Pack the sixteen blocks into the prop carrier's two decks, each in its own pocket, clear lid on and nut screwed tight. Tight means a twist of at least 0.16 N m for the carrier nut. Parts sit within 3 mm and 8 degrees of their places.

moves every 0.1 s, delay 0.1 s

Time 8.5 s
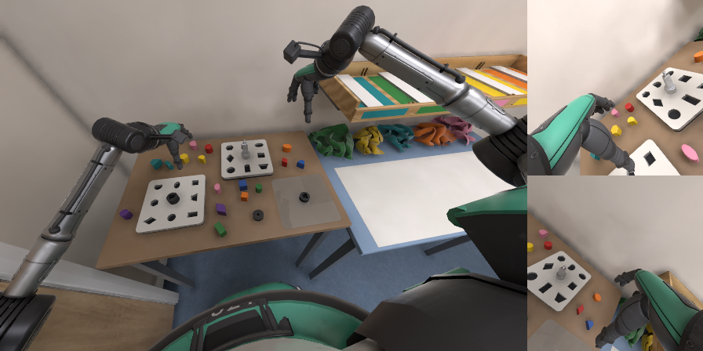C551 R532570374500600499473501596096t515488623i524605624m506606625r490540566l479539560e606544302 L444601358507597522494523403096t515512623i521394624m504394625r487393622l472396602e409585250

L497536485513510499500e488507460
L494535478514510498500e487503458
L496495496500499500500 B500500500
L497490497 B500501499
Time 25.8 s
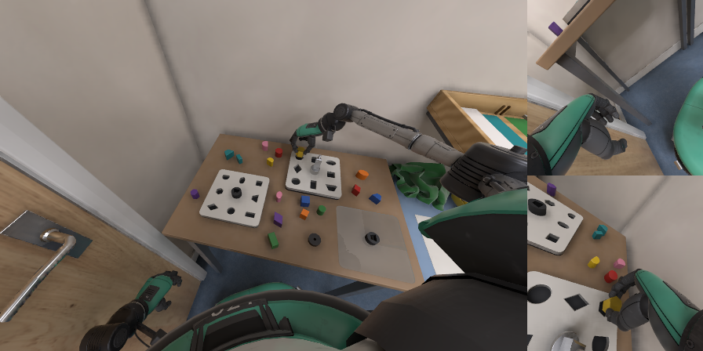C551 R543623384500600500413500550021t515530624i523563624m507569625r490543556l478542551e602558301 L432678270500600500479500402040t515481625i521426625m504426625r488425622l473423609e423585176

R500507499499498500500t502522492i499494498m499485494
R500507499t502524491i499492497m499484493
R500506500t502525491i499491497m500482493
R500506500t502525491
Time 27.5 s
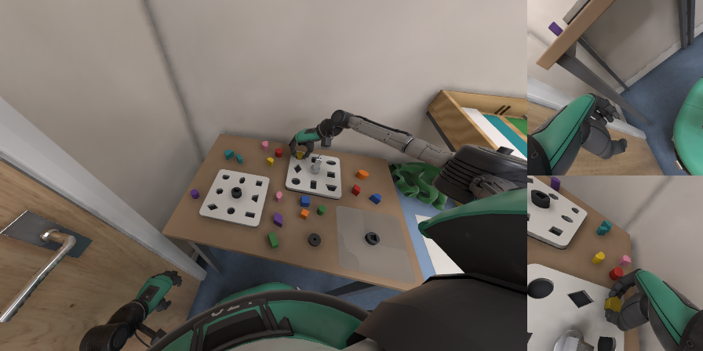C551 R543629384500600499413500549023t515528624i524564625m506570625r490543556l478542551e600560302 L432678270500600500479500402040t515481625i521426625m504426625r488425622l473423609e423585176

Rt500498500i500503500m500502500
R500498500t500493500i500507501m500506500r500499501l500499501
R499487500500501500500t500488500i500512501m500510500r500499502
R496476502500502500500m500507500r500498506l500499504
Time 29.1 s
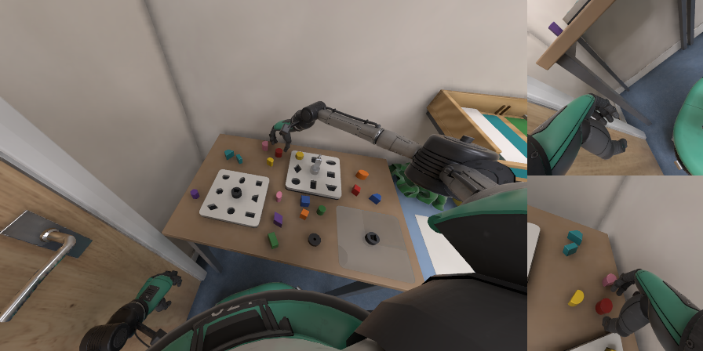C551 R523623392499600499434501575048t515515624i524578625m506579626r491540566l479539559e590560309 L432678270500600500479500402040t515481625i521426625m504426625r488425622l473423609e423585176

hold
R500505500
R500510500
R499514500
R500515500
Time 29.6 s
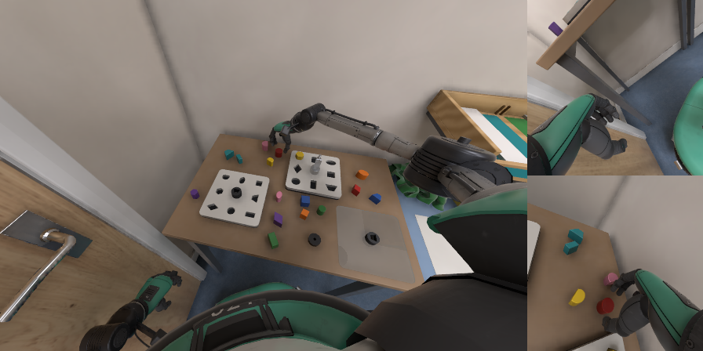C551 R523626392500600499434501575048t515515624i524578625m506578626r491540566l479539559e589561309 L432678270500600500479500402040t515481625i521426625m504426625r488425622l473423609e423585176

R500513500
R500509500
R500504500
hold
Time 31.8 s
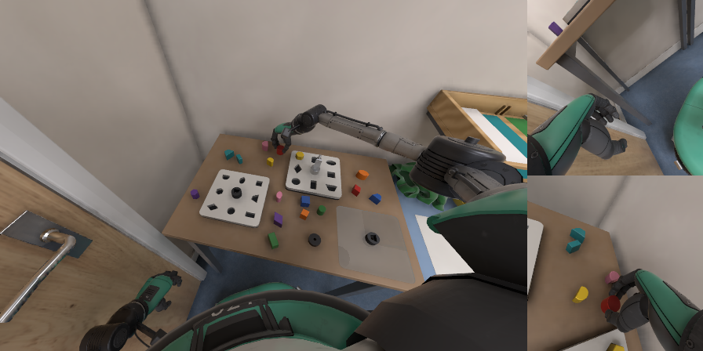C551 R524623388500600499435501576024t515527624i524566625m506567625r491540559l479540553e594559307 L432678270500600500479500402040t515481625i521426625m504426625r488425622l473423609e423585175

R519486444499503501500t501511498i499494499m500494498l500501499
R519494444499502501500t501516496i499492498m500492497l500501499
R519502446499502500500t502520494i498491497m500490496r500501499
R515510456t501519494l500501499
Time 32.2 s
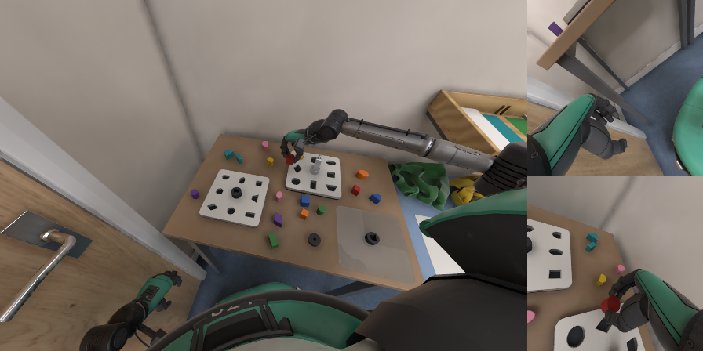C551 R532617366500600500438500579025t515527624i524566625m506567625r490541557l478541552e612552294 L432678270500600500479500402040t515481625i521426625m504426625r488425622l473423609e423585176

R509517473499501500500t501517495i499492497m500491497r500502499
R504517487t501518495
R501509496t502520494i499490498m499490497
R500502499499500500500t502521493i498490497m499489496
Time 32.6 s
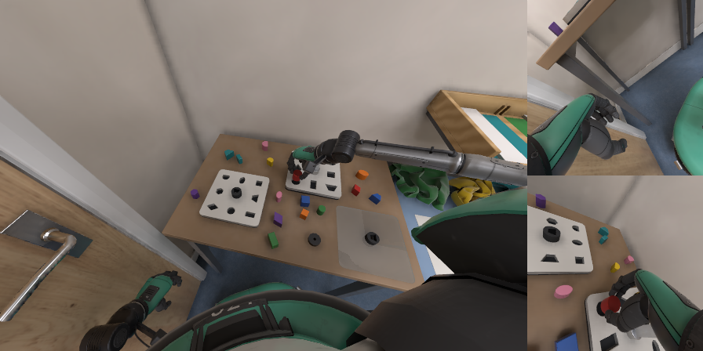C551 R536622353500600500440500580024t515527624i524566625m507567625r490543556l478542551e618549287 L432678270500600500479500402040t515481625i521426625m504426625r488425622l473423609e423585176

R500500500
R500500500t502517495i498492498m500491497
Rt501512497i499494498m500493498
hold
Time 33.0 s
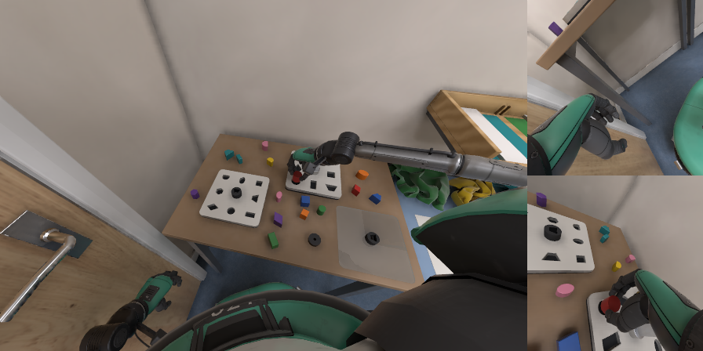C551 R536623353500600499440501580024t515527624i524566625m506567625r490543556l478542551e618549287 L432678270500600500479500402040t515481625i521426625m504426625r488425622l473423609e423585176

hold
R501503501501500500500
R501505502t501514496i499493498
R500507501
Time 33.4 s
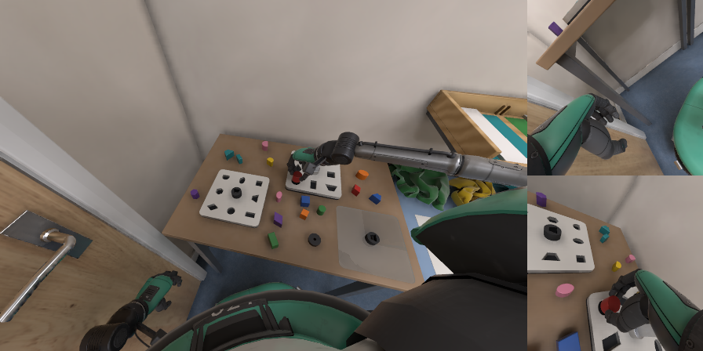C551 R537623353500600499440500580024t515527624i524566625m506567625r490543556l478542551e618549287 L432678270500600500479500402040t515481625i521426625m504426625r488425622l473423609e423585176

R500507500
R500507499t501515496i499492498m500492497
R500507500t501516496
R500507500
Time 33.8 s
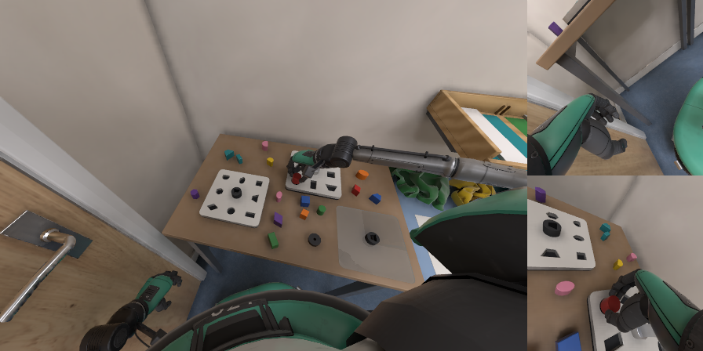C551 R537626353500600500440500580024t515527624i524566625m506567625r490543556l478542551e617550287 L432678270500600500479500402040t515481625i521426625m504426625r488425622l473423609e423585176

R500507500
R500505500
hold
hold
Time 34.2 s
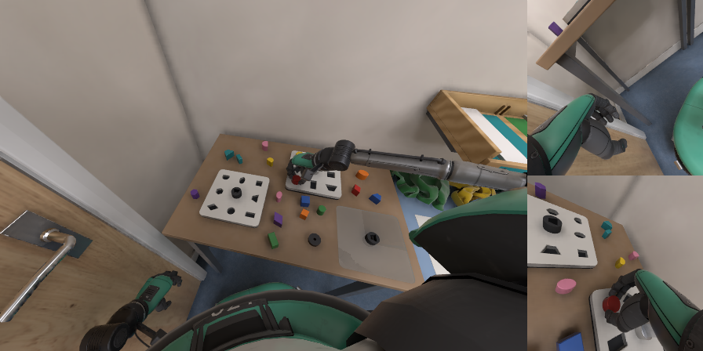C551 R537629353500600500440500580024t515527624i524566625m506567625r490543556l478542551e617551287 L432678270500600500479500402040t515481625i521426625m504426625r488425622l473423609e423585176

Rt501515496
Rt501514496i498493498
Rm500493497
Rt501511497i499495498m500495498
R500500500501501500500t500504500i500498500m500498500
Rt500499500i501500500m500501500
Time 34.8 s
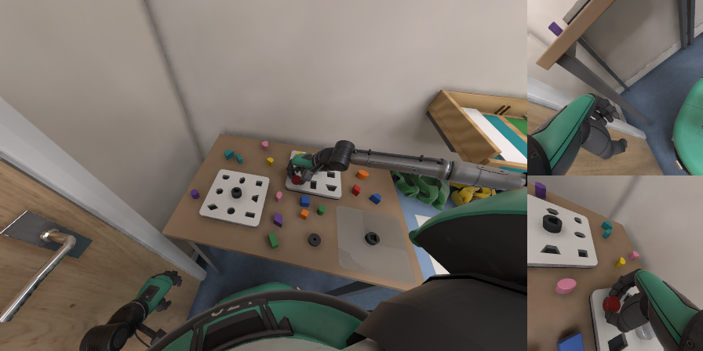C551 R537629353500600500440500580024t515527624i523566625m506567625r490543556l478542551e617551287 L432678270500600500479500402040t515481625i521426625m504426625r488425622l473423609e423585176

Rt500499500i500501500m500501500
Rt500498500i500502500m500502500
R500500500500499500500t500498500i500503500m500503500
R500497499t500495500i500506500m500506500r500499501l500499501
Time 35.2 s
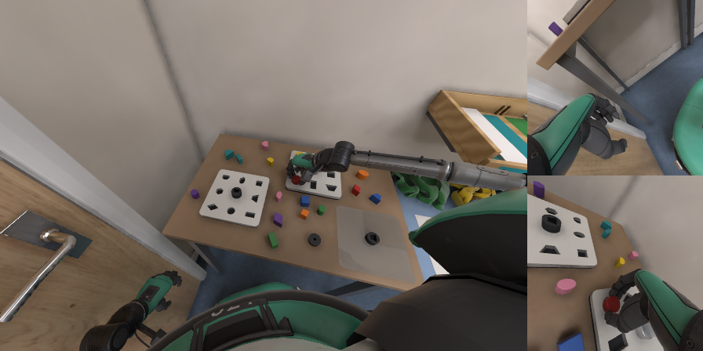C551 R537629353500600501441499581028t515524624i524568625m506569625r490543556l478542551e617552287 L432678270500600500479500402040t515481625i521426625m504426625r488425622l473423609e423585176

R499485498500499500500t500495500i500506500r500497503
R497474493500496500500r500498506l501498505
R489473477499486499500l501499503
R480477460499476499500r500500503l501499506
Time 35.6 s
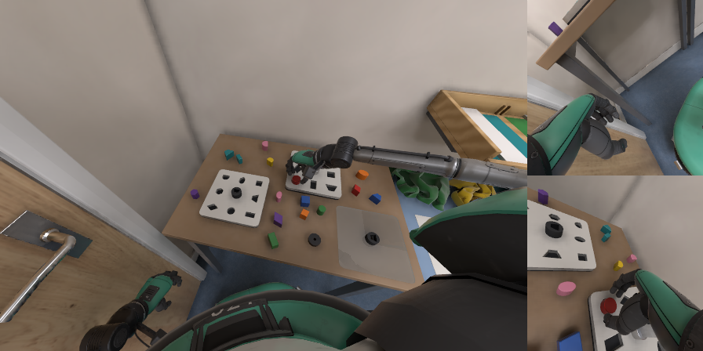C551 R536624352500600501438499579039t515520624i524574625m506574625r490540559l478541552e618549286 L432678270500600500479500402040t515481625i521426625m504426625r488425622l473423609e423585176

R476485450499470500500r500500502l500499504
R475493447499468500500r500500502l500499504
R474501446499468500500r500500502l500500502
R476507449499470500500r500500502
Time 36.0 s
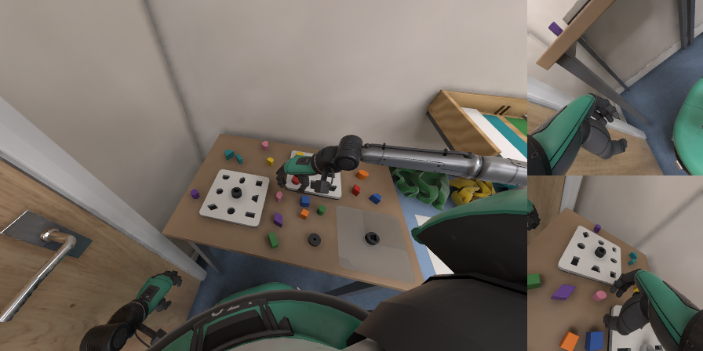C551 R527617332501600500412500547040t515519624i524574625m506575625r490540563l478539558e620545284 L432678270500600500479500402040t515481625i521426625m504426625r488425622l473423609e423585176

R482513463499478500500r500500502e494509507
R489517478499486500500e494509507
R495513490r500500501e497505504
R499506496499498500500
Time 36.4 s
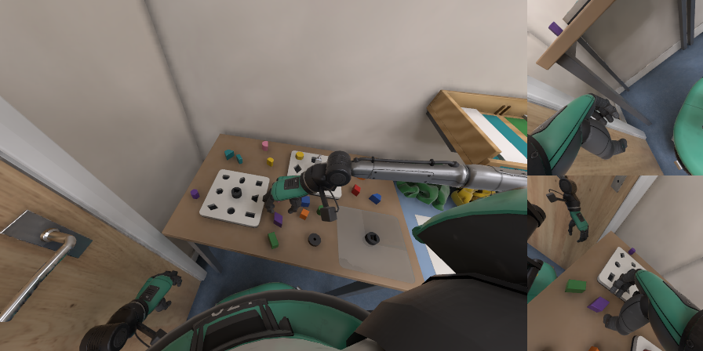C551 R519621316501600500401501515040t515519624i524574625m506575625r490540565l478539559e618548286 L432678270500600500479500402040t515481625i521426625m504426625r488425622l473423609e423585176

hold
hold
hold
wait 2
R499505500
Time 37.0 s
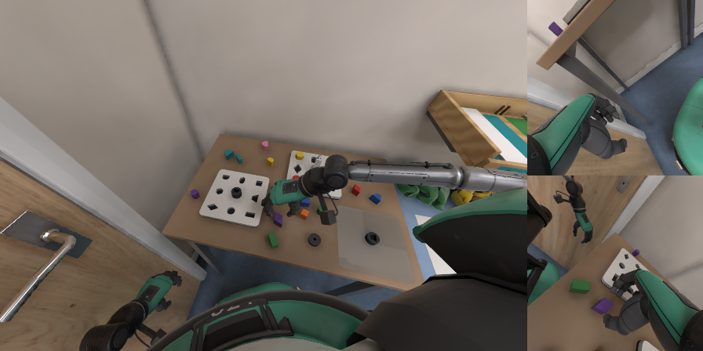C551 R519623315501600499401501513040t515519624i524574625m506575625r490540566l478539559e618549287 L432678270500600500479500402040t515481625i521426625m504426625r488425622l473423609e423585176

R499510501
R499513501
R500514501
R500512500
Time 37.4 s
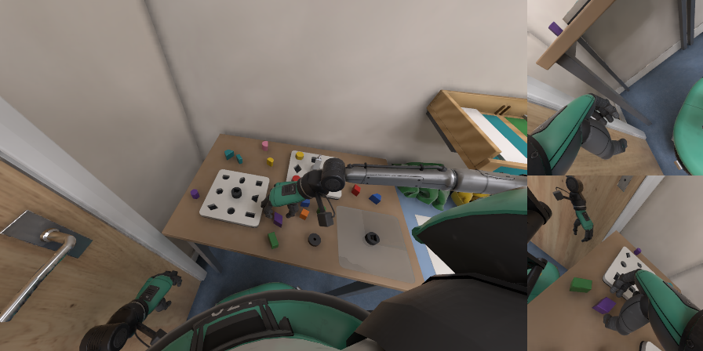C551 R518627316501600499401501513040t515519624i524574625m506575625r490540566l478539559e617551287 L432678270500600500479500402040t515481625i521426625m504426625r488425622l473423609e423585176

R500508500
R500504500
R500502500
hold
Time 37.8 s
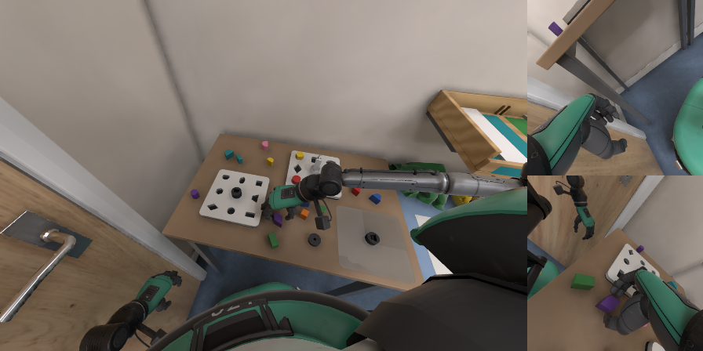C551 R518631316501600499401501514040t515519624i524574625m506575625r490540566l478539559e616552288 L432678270500600500479500402040t515481625i521426625m504426625r488425622l473423609e423585176

hold
hold
Rt500506500i500495500m500494500
Rt500510500i500490500m500490500
Rt501511498i499496499m500495498r500500499
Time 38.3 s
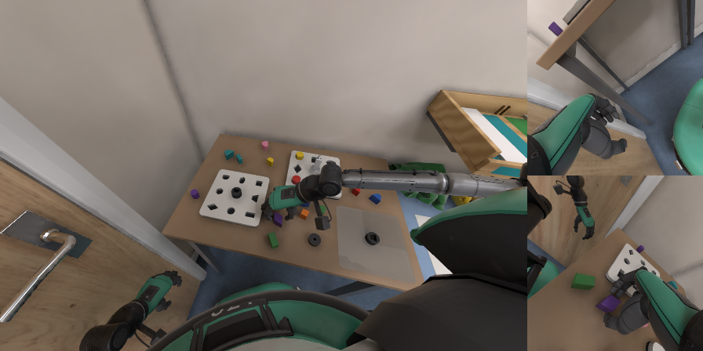C551 R518631316501600499401501514035t515522624i524572625m506572625r490540566l478539559e616553288 L432678270500600500479500402040t515481625i521426625m504426625r488425622l473423609e423585176

Rt500501500i499500500m500499500r500500501
Rt501500500i499500500m500499500
Rt501516496i499490499m500490498r500500499l501500499
R500499500t504533487i498482495m500482493r500500497l501500497
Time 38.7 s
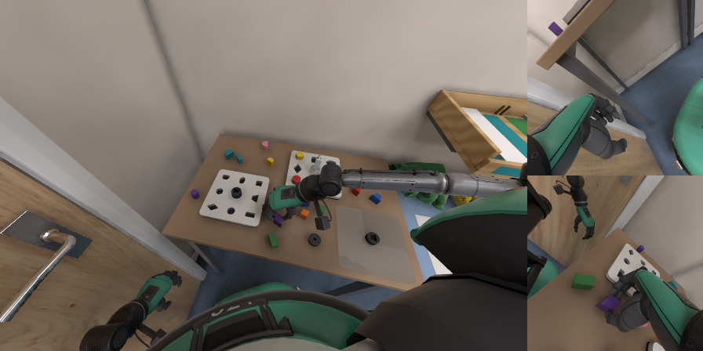C551 R518631316501600499401501514026t515527624i523569625m506567625r490540566l478539559e616553288 L432678270500600500479500402040t515481625i521426625m504426625r488425622l473423609e423585176

R501496501t505541479i498478492m499479490
R502487504500501500500t505540480r500500497
R503478509500503500500i498478492m499479490r500500497l500500498
R509475523500508500500t504536483i497479493m500480491l500500498
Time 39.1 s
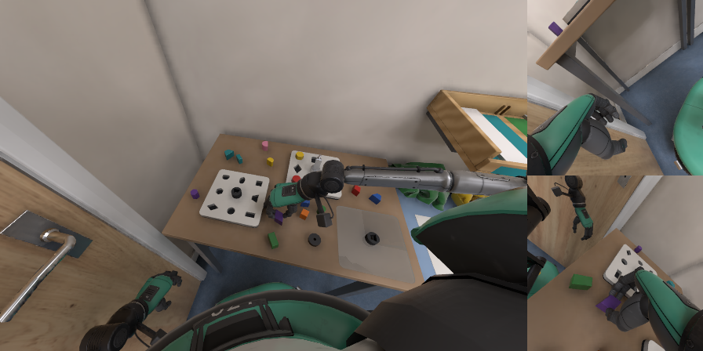C551 R519627317501600499401501515020t515530623i524566625m505565625r490540563l479540556e617551287 L432678270500600500479500402040t515481625i521426625m504426625r488425622l473423609e423585176

R516477538500513500500t503532486i498482494m499483492r500500497l500501498
R519482546500516501500t503526490i498486496m498486495r500500497l501501498
R520488549500517500500t502520493i499489497m498489496l500501498
R521492549500517500500t502516495i498491497m499491497r500501497l500501498
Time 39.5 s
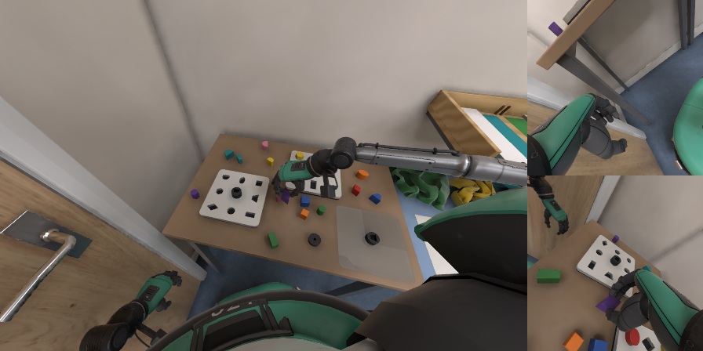C551 R525618333500600499406500534021t515530624i524566625m507566625r490540559l479540554e618547286 L432678270500600500479500402040t515481625i521426625m504426625r488425622l473423609e423585176

R521494549500518500500t502512497i499493498m499493498l500500498
R521498549501518500500t502511497i499494498l500501498
R521500549501517500500t502516496i499492498m500492497r500501499
R519504546501516500500t502519494i499491497m500491496
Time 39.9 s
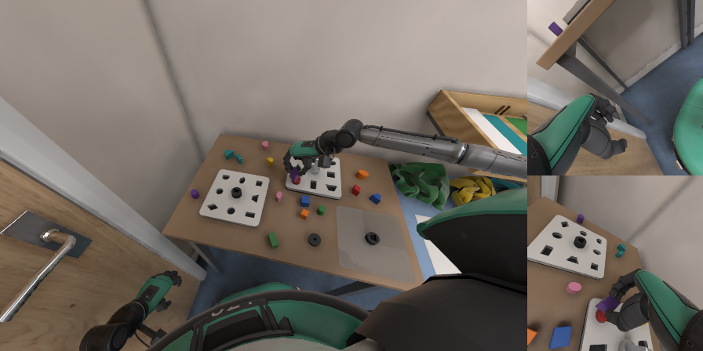C551 R535617355500600498418501557022t515528624i524566625m506565625r490541557l478541551e617547288 L432678270500600500479500402040t515481625i521426625m504426625r488425622l473423609e423585176

R517508541501515499500t502524492i499489497m500489496r499502499
R511513527501510499500i499488497
R506515513501505500500t503526491i498487496m499487495e495504505
R502511504t503525491m499487495e497501503
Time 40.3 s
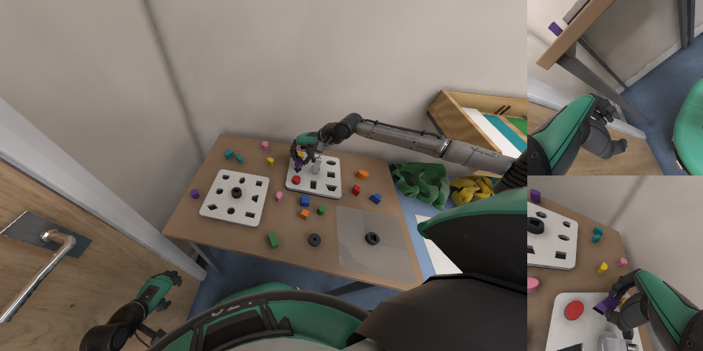C551 R541621369500600498430501571021t515529624i524566625m507565625r490543556l478542551e613551292 L432678270500600500479500402040t515481625i521426625m504426625r488425622l473423609e423585175

Rt503523492i498488496m499488495
R500501500500500499500t502522493i499489497m499489496
Rt502520493i499490497m499490496
Rt502520494
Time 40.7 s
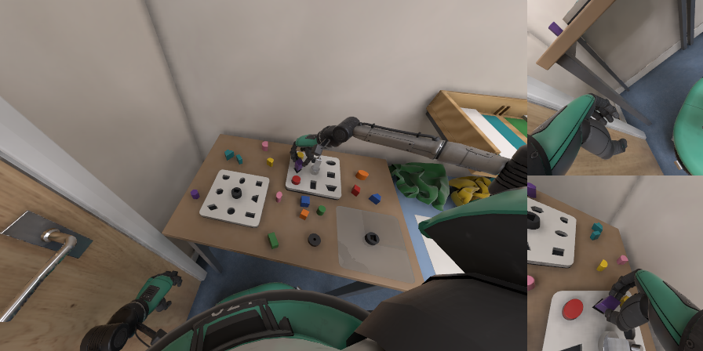C551 R541623370500600499430501572021t515529624i524565625m506565625r490543556l478542551e613551293 L432678270500600500479500402040t515481625i521426625m504426625r488425622l473423609e423585176

Rt502518495i499491498m500491497
hold
Rt502517495m500492497
Rt502516495i499492498
Rt501514496i499493498m499493497
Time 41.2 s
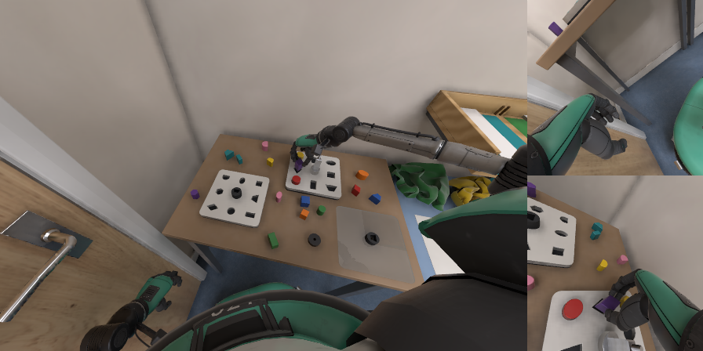C551 R541623370500600499430501572022t516528624i524566625m507565625r490543556l478542551e612551293 L432678270500600500479500402040t515481625i521426625m504426625r488425622l473423609e423585176

Rt501512497i499494498m499494498
R500501500500498501500t501513497
R500503501501496501500t501515496i499493498m500493498
R500505501t502517495i499492498m500492497
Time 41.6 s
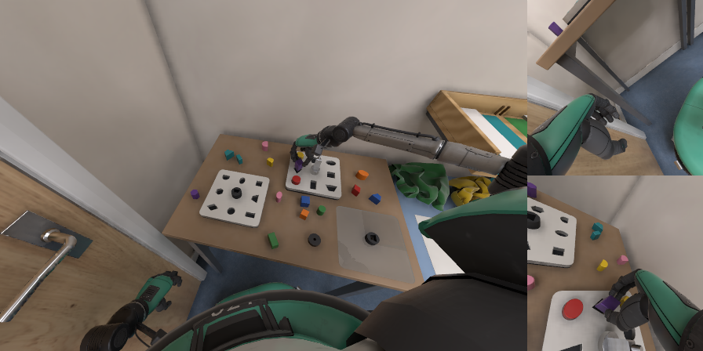C551 R541623370500600499430501571022t516528624i524566625m506565625r490543556l478542551e612551293 L432678270500600500479500402040t515481625i521426625m504426625r488425622l473423609e423585176

R500505500500499500500t502518495
R500506500t502517495
R500507500
R500507499t501516495
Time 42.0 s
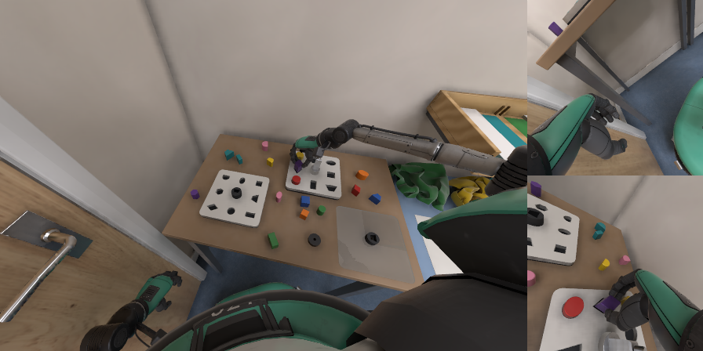C551 R541626370499600499428500569022t516528624i524566625m506565625r490543556l478542551e612552294 L432678270500600500479500402040t515481625i521426625m504426625r488425622l473423609e423585176

R500507499
R500506500
hold
Rt501518495i499491498
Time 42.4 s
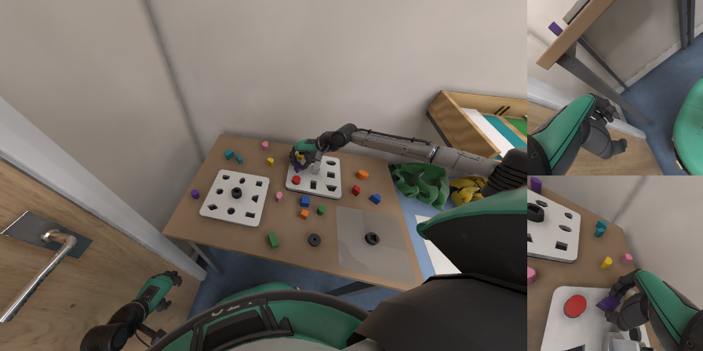C551 R541629370499600499428500569022t516528624i524566625m506565625r490543556l478542551e611553294 L432678270500600500479500402040t515481625i521426625m504426625r488425622l473423609e423585176

hold
hold
Rt501509498i499495499m500496499
R500500500500501500500t501500500i500500499m500499500
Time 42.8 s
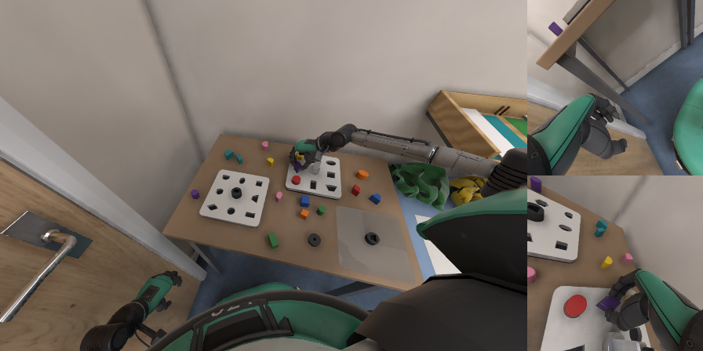C551 R541629370499600499428500569022t516528624i524566626m506565625r490543556l478542551e611554294 L432678270500600500479500402040t515481625i521426625m504426625r488425622l473423609e423585176

Rt500499500i500501500m500501500
R500500500500499500500t500499500i500502500m500502500
Rt500498499i500502500m500502499
R500497500t500498500i500503500m500503500
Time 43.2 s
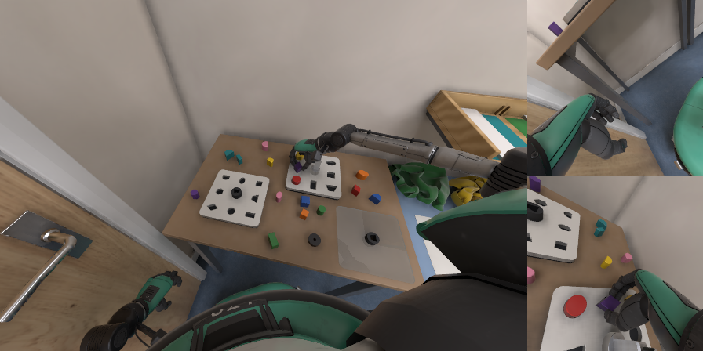C551 R541629370499600499428500569025t516526625i524568626m506567626r490543556l478542551e611554294 L432678270500600500479500402040t515481625i521426625m504426625r488425622l473423609e423585176

R500486498500499500500t500492500i500508500m500508500r500500503l500499503
R500475494500497500500t499493500i500507500m500508500r500499504
R501473478500490500500r500498507l501498506
R502478460499482500500l500499503
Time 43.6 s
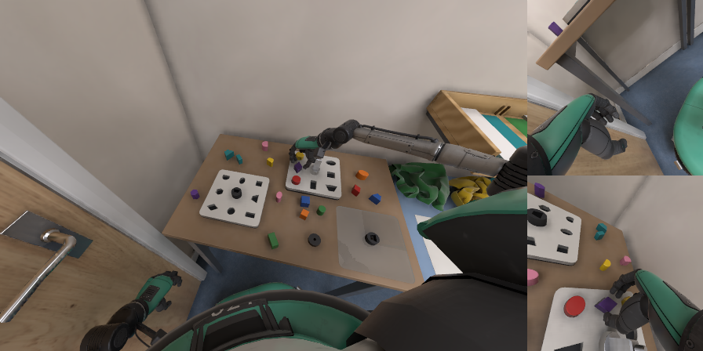C551 R541624369499600499426500567038t516520624i524574626m506574626r490542558l478541553e613551293 L432678270500600500479500402040t515481625i521426625m504426625r488425622l473423609e423585176

R503487448499476500500r500501503l500500503
R503494444500473500500r500500502l500500502
R503501444499473500500r500500502
R503507448499475500500
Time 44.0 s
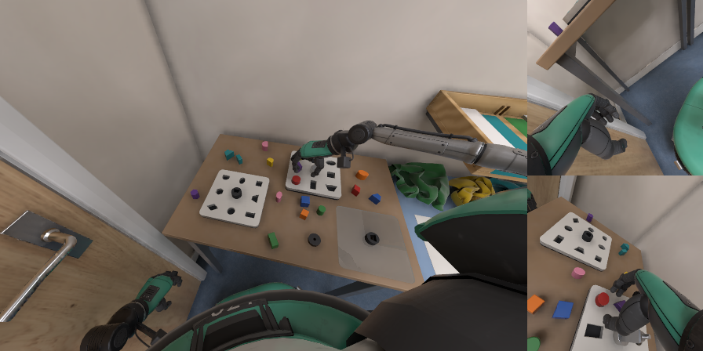C551 R542617349500600500408500540042t515518624i524576625m506576625r490542563l478540557e621543284 L432678270500600500479500402040t515481625i521426625m504426625r488425622l473423609e423585176

R502514462499482500500r500500501l501500501
R501518478499490500500r500499501
R500513490499495500500
R500505497l500499501
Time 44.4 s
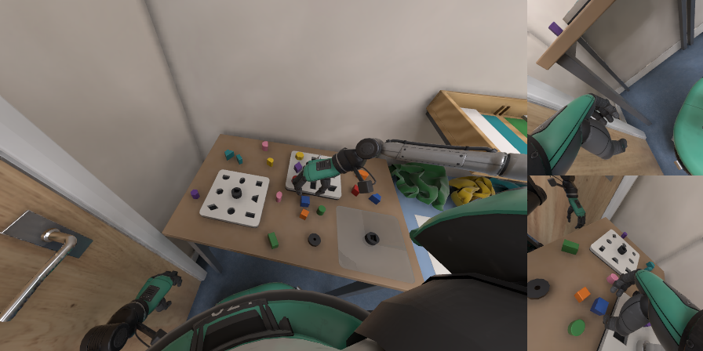C551 R543622333500600500401500514042t515518624i524576625m506576625r490541565l479540559e623540279 L432678270500600500479500402040t515481625i521426625m504426625r488425622l473423609e423585176

R500501499
hold
hold
hold
hold
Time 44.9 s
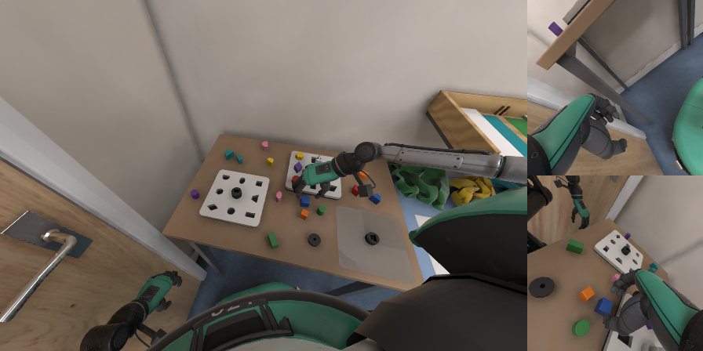C551 R543623332500600499401500513042t515518624i524576625m506576625r490540566l478539560e623541279 L432678270500600500479500402040t515481625i521426625m504426625r488425622l473423609e423585176

R500505500
R499510500
R499514500
R499515501500499500500
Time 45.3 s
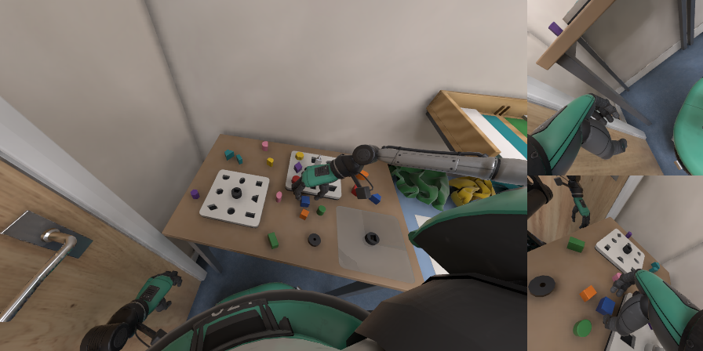C551 R543626331500600499401500513042t515518624i524576625m506576625r490540566l478539560e623542280 L432678270500600500479500402040t515481625i521426625m504426625r488425622l473423609e423585176

R499512500
R500508500
R500505500
hold
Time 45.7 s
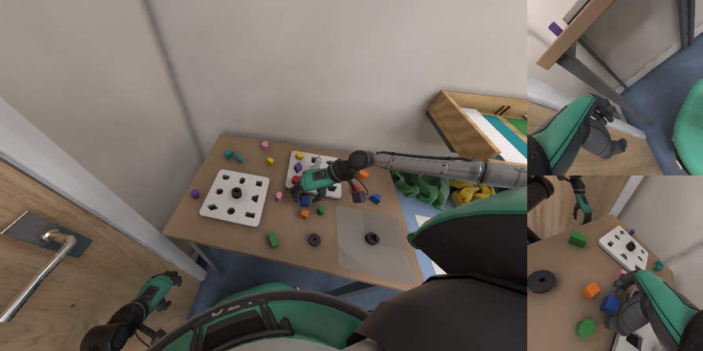C551 R542631332500600499401500512042t515518624i524576625m506576625r490540566l478539560e622544281 L432678270500600500479500402040t515481625i521426625m504426625r488425622l473423609e423585176

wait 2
R500499500500501500500t500505500i500494500m500494500
Rt500510500i500489500m500489500
Rt501510499i500495499m500495499r500500499l501500499
Rt500499500i500499500m500499500r500500501l501500500
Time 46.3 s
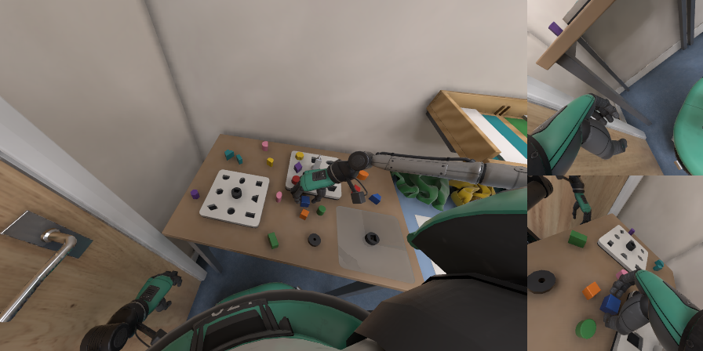C551 R542631332500600499401500513033t515522624i524571626m506571625r490540566l478539560e622545281 L432678270500600500479500402040t515481625i521426625m504426625r488425622l473423609e423585176

R500500500t500498500i500499500m500497500
Rt501515496i499490498m500491497r500501499l500500499
R500499500t503533488i498482494m499483493r500500497l500500497
R501496500t505542480i497478492m499480490
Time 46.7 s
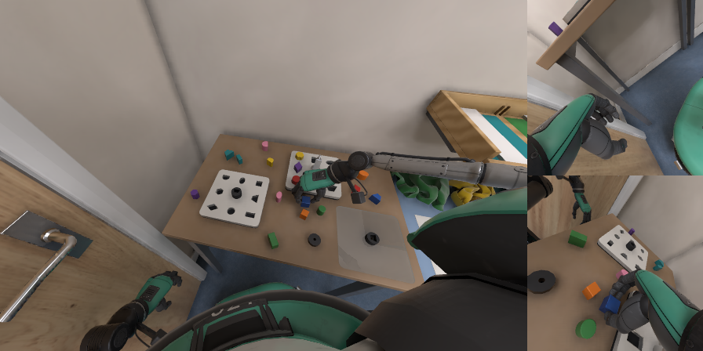C551 R542631332500600499401500513025t515526624i524567625m506566625r490540566l479539559e622545281 L432678270500600500479500402040t515481625i521426625m504426625r488425622l473423609e423585176

R503482503t505540481m499481491r500500497l501500497
R506468506t505540481i497478492m499480491r500500497
R513458513500501500500l501501498
R520454521499502500500t504535485i498481493m498483493r500500497l500501498
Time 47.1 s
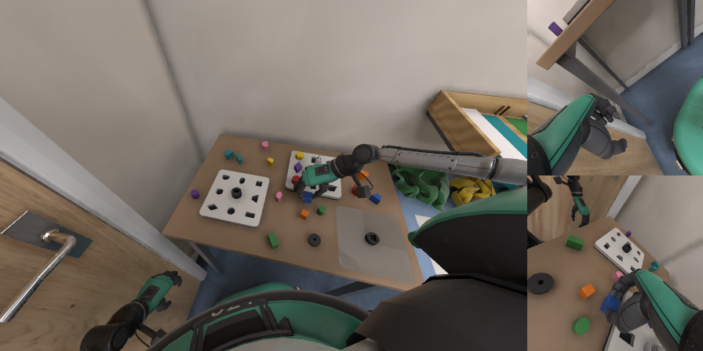C551 R544624333500600499401500513022t515528623i523566625m507565624r490540562l479539556e623541280 L432678270500600500479500402040t515481625i521426625m504426625r488425622l473423609e423585176

R526455527499503500500t503529489i499485495m498487495l500500498
R530459530500503500500t503523492i499488496m499489496r500501497l500500498
R534466534500503500500t503519494i499490497m500491497r500501497l500501498
R536476536500503500500t502516496i498492498m500492498
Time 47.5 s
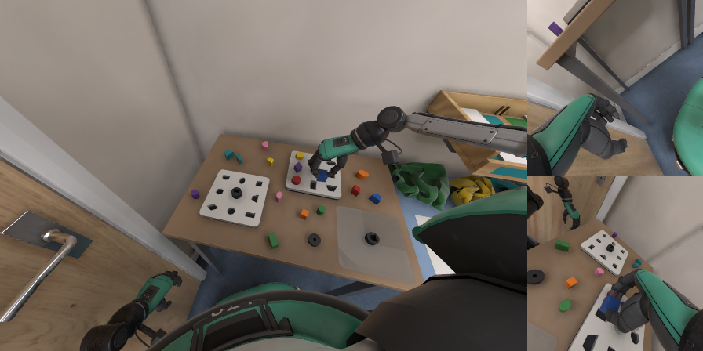C551 R554605344500600499401500517022t515528624i524565625m506565625r490540559l479540553e625535277 L432678270500600500479500402040t515481625i521426625m504426625r488425622l473423609e423585176

R535497534500503500500t502514496i499493498m499493497r500501498l500501499
R531519530500503500500t502513497m499493498l500501499
R522539521499502499500t502514496r500501499
R513550512500502499500t502521493i498489497m500491496r499502499
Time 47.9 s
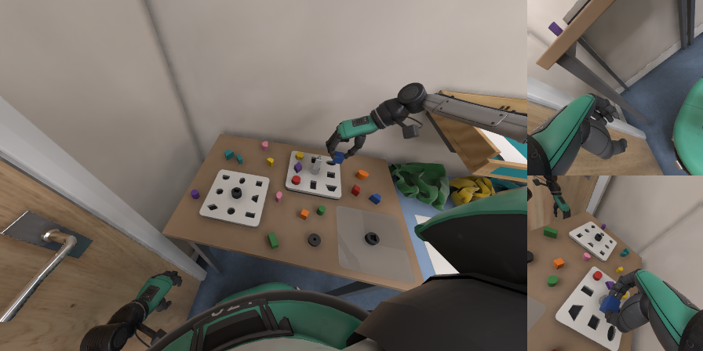C551 R569603358499600499402499521023t515527624i524566625m506565625r490541557l478541551e623538280 L432678270500600500479500402040t515481625i521426625m504426625r488425622l473423609e423585176

R506546505t503528490i498487496m500488495e493514511
R502535501t503529489i498485495m499487494e495508507
R500519500t503531488i498484495m499486494
R500507499t503530488
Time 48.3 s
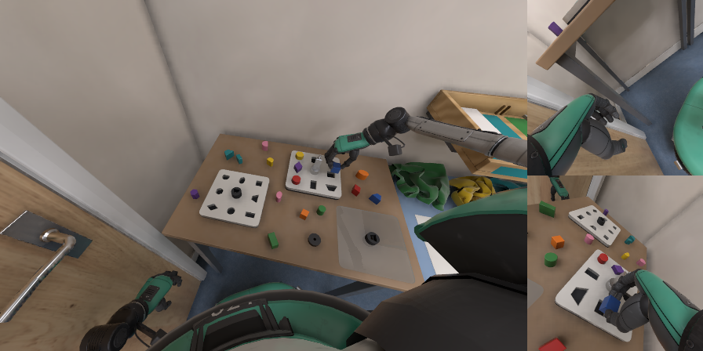C551 R573621361499600498403500522022t516527624i524565625m506565625r490543556l478542551e620544285 L432678270500600500479500402040t515481625i521426625m504426625r488425622l473423609e423585176

Rt503529489i498485495m500487494
Rt502525491i498487496m500489495
Rt502522493i499489497m499490496
Rt501519494i499490497m499492497
Rt501517495i499491497
